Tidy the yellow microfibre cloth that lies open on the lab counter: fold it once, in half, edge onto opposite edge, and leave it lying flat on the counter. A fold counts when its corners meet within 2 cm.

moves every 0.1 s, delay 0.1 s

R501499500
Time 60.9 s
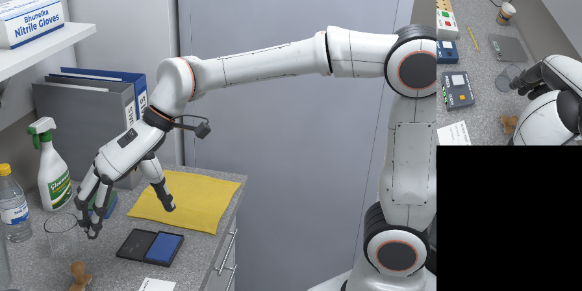C528 R458643441499600500412499452136t521485675i530648677m506649678r482650673l460647646e582561433

Ri499500500m500498500
Ri497500500m500473498r500485502l500497502
R500500500i494500500m501437479r501441491l502469509
Ri493500499m502423446r502417458l509424494
Rm503446439r503431425l510414454
Rm502478458r502469435l506446436
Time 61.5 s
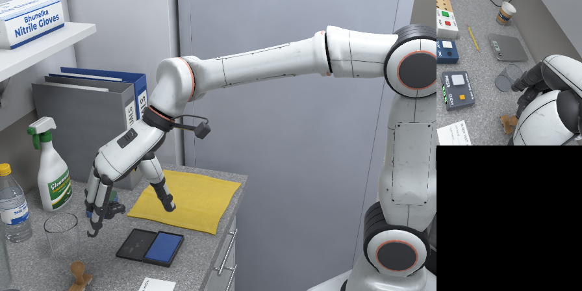C528 R458643441500600500412500452103t521484675i523645677m507572639r484572646l466587649e582561433

Rl501487452
Rm500499491r501500492l499502479
Ri500501500m500500493r501500497l501502492
R504500506500501500500t500506501i500496500
R509501516500503500500t500511501i500490500l501500498
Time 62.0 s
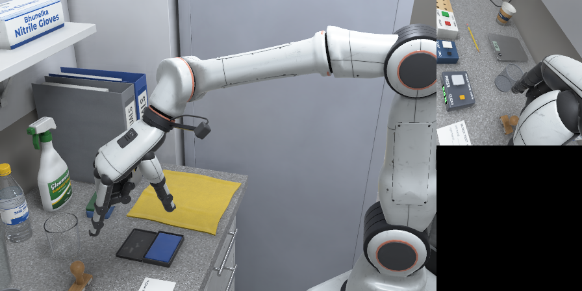C528 R458643441499600500412499452097t521485675i522643678m509562606r486557594l469555586e582561433

R514503528500505500500t500513501i500488500
R518504536500506500500t500513500i500489500
R521505542500508500500t499512500i499488500
R523505546500509499500t499512500i499488500
R523506548500508499500t500513500i500489500
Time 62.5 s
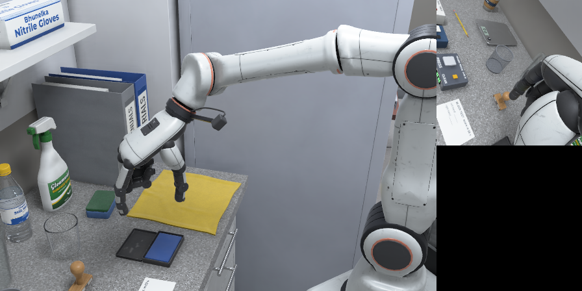C528 R467645459499600499407499463067t521505677i521624678m509562605r486557594l470555585e587561433

R523506549501509499500t500511500i500489500
R524506548501509499500t500510500i500488500
R524506548501509499500t500510500i500488500
R523506548501509499500t500510500i500489500
R524506549501509499500t500510500i500494500
